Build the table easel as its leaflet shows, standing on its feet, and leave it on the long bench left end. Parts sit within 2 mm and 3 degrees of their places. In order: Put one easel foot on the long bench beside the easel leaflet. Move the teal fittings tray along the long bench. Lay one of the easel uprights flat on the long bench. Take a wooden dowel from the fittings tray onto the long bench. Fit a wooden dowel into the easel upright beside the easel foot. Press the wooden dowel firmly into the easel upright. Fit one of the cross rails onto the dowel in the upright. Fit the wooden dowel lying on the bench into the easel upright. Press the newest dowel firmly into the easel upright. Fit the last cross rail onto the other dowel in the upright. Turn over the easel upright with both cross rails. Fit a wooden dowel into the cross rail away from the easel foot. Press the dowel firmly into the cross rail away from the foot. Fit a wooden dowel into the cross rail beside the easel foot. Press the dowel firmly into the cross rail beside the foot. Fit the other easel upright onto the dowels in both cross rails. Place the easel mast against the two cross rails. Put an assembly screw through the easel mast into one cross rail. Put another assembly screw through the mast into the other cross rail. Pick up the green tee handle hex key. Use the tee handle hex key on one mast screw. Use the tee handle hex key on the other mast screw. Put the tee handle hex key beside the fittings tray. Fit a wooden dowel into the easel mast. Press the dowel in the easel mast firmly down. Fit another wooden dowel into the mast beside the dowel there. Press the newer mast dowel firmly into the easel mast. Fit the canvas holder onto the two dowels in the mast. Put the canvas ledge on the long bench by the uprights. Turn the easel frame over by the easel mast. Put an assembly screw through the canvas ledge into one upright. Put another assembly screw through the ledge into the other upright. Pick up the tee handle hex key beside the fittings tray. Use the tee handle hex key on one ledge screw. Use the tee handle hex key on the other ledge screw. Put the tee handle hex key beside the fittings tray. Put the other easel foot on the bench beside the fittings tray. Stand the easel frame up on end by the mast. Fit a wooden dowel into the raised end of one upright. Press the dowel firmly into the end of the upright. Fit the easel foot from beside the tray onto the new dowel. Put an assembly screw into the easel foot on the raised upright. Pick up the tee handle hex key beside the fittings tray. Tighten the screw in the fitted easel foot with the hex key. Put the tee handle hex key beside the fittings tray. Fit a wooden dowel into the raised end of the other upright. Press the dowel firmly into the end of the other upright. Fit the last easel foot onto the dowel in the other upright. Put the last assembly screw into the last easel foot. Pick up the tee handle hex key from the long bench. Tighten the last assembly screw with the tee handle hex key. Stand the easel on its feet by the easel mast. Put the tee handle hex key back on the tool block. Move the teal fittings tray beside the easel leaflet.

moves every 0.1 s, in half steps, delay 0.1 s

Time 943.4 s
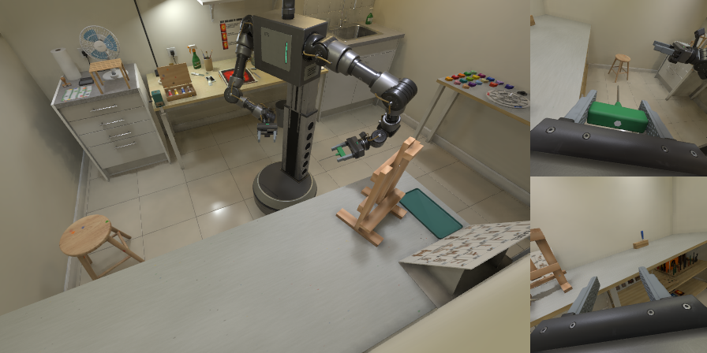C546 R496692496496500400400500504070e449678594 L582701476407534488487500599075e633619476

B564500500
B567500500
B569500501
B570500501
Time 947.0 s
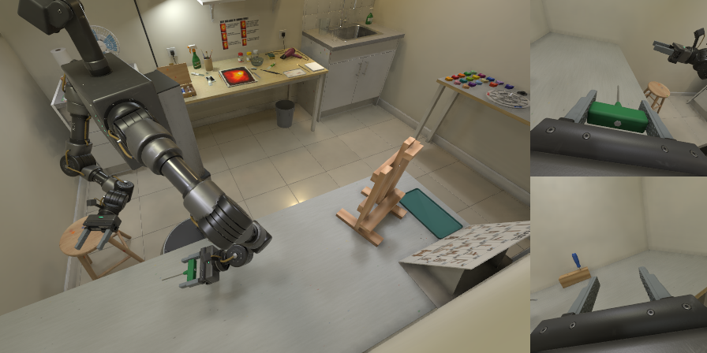C546 R339693350497500400400500503070e289678445 L425701330407534487486500599075e474619329

L501498492511496498500
L502496480523490494500
L501494460543482489500
L502494443559474486500
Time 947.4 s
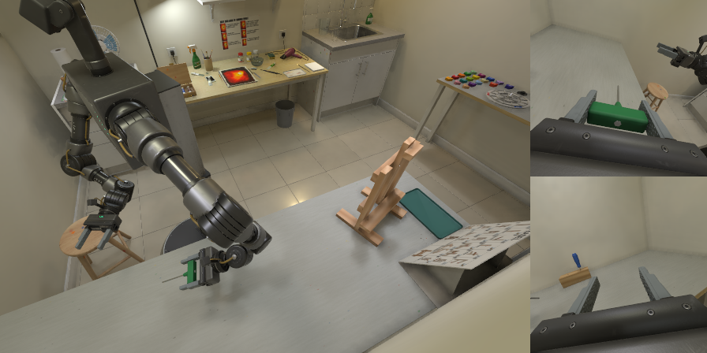C546 R339692350497500400400500503070e289678445 L425701328408538487481490598075e474617328

L504494434570466482500
L506494432573462480500
L506492432571458480500
L506490430569452480500
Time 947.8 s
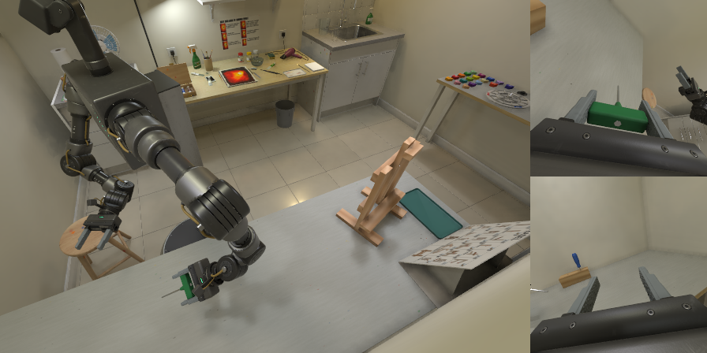C546 R339693350497500400400500503070e289678445 L426699313418556488454447571075e473598325

L507490428567448479500
L509490428565446479500e490440498
L507488428563444479500
L506488430559442478500
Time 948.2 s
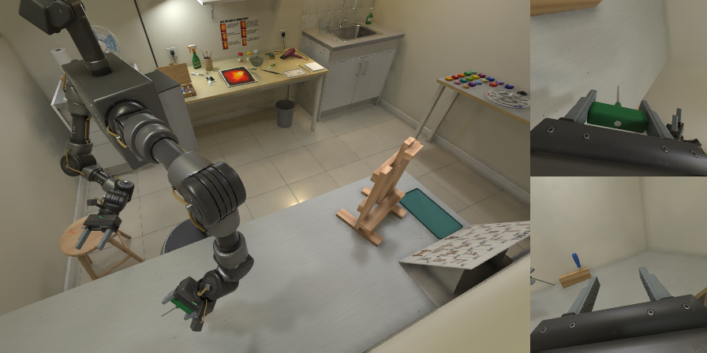C546 R339693350497500400400500503070e289678445 L427698301429570489430434527075e472588325

L506488430556438480500
L510490431553434479500
L510492431551432479500
L509492428547430478500
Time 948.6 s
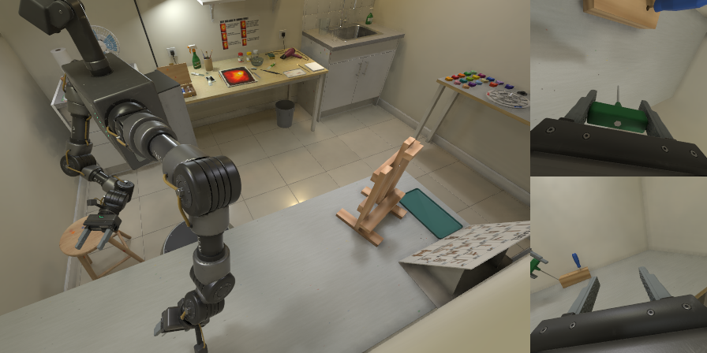C546 R339692350497500400400500503070e289678445 L429696285446584491423447464075e470581325

L507492428543428477500
L509490428539426474500
L508490430535426476500
L508488430531426477500
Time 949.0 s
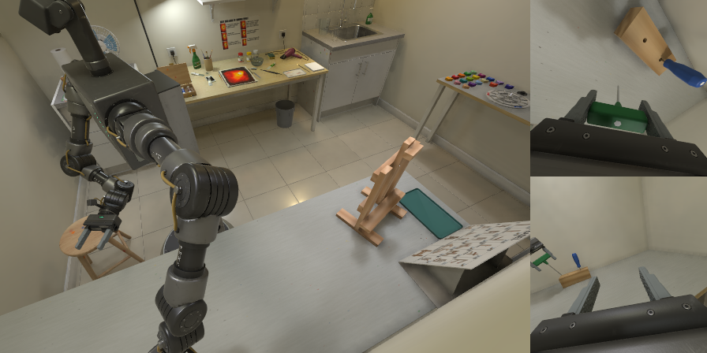C546 R339693350497500400400500503070e289678445 L430694272462592493443471423075e469584323

L506492442524436480500
L508492453517446483500
L509496459513452484500e473626481
L508496467513456484500e454608475
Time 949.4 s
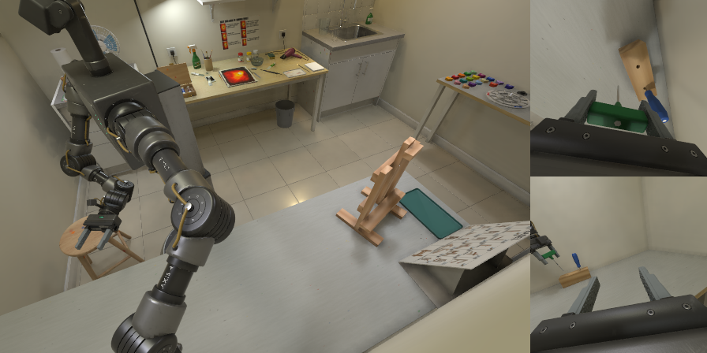C546 R339693350497500400400500503070e289678445 L432692260477597494479489403075e467599319

L499496471513462486500e440572471
L499496473511464486500e441530467
L499496471506466487500e447500464
L502496468504464487500e447486466
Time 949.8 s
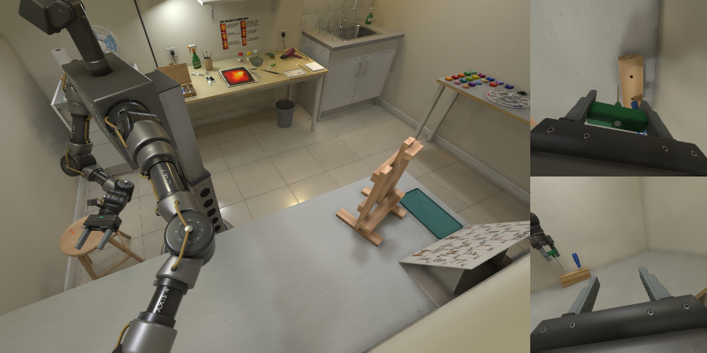C546 R339693350497500400400500503070e289678445 L433691254486599497506498400075e457614314

L507502463505460485500e431486463
L507512461505456485500e416492461
L506524468502468488500
L501536482499480492500
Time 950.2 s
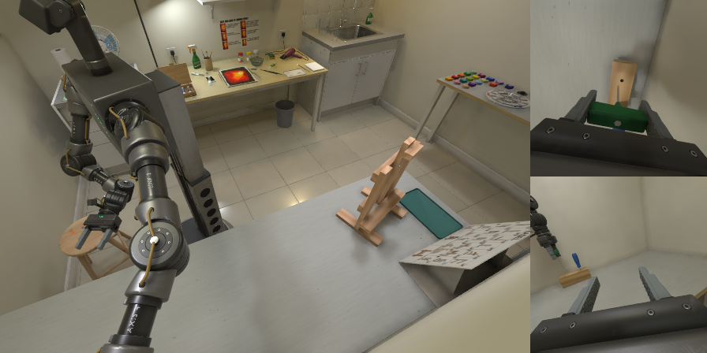C546 R339692350497500400400500503070e289678445 L434693247496600498533500406075e444612307

L501536494
L502526498
L502514500500500500500
hold
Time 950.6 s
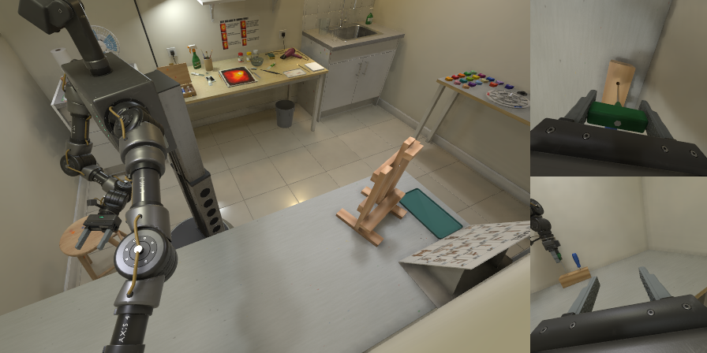C546 R339693350497500400400500503070e289677445 L434699246499600498538499408075e437615305

hold
hold
hold
hold
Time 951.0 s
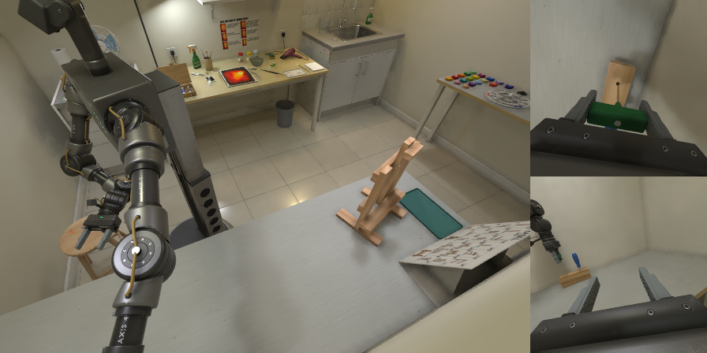C546 R339693350497500400400500503070e289677445 L434699245499600498538499408075e436615304

hold
L500496502
hold
hold
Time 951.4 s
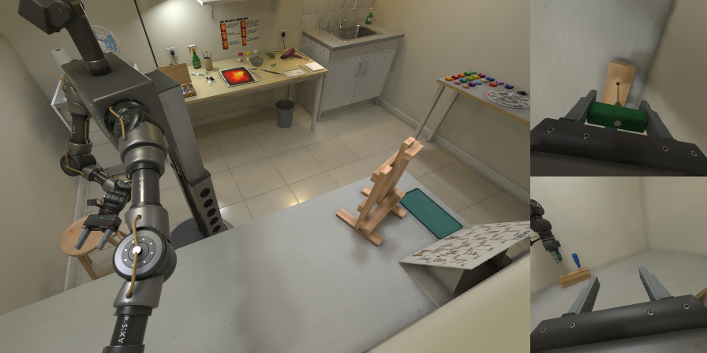C546 R339693350497500400400500503070e289677445 L434699246499600498538499408075e437615305

hold
L500504500
L500510500
L498516500502502498500
L498520498
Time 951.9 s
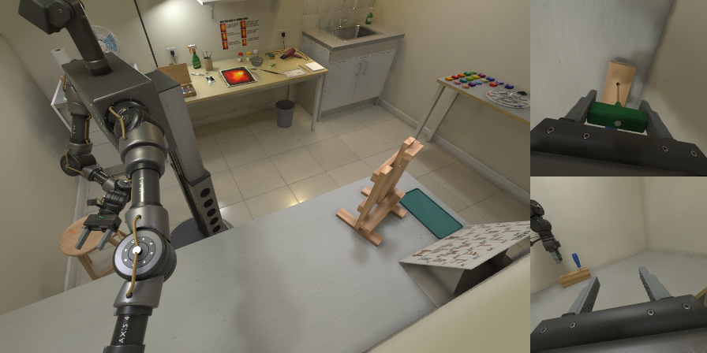C546 R339693350497500400400500503070e289677445 L434700246499600498538499408075e434616304

L498520498
L500516500
L500514500e460510495
L502514500e457510492
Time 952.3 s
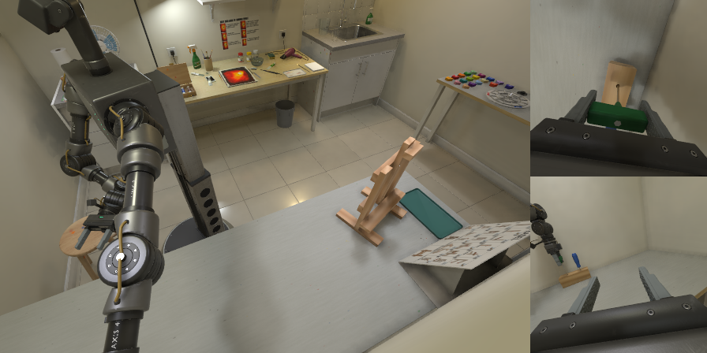C546 R339693350497500400400500503070e289677445 L434704245500600499538499407075e429618303

L500512502e472508497
L500510500e494506501
L500508500e502504500
Le506502501
